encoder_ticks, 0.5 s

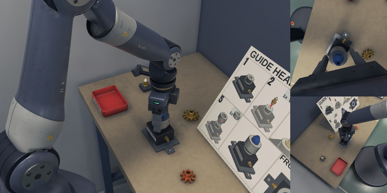R joints 35 30 100 1 50 58, 382 -223 81, 0 1 -100, 100 -7 0, 71. Torso joints 479. Camera -298 -351 736, 75 19 -64, 24 -97 -1
2445,2390,3190,2054,2617,2713,71,479

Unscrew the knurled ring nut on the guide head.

2445,2389,3190,2054,2618,2713,39,479
